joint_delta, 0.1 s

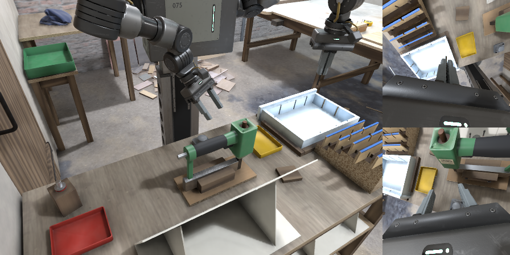R joints 105 14 -114 138 -51 -41 -7, 423 -23 191, 43 46 -78, 56 -81 -17, 56. L joints 134 36 -126 108 -72 30 130, 499 305 327, 0 0 -100, -42 -91 0, 3. Torso joints 756. Base. Camera 1093 -322 687, -75 25 -61, 31 95 1

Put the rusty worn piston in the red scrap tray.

R405601575506577389234500 L500499500499500500500497 B500500500
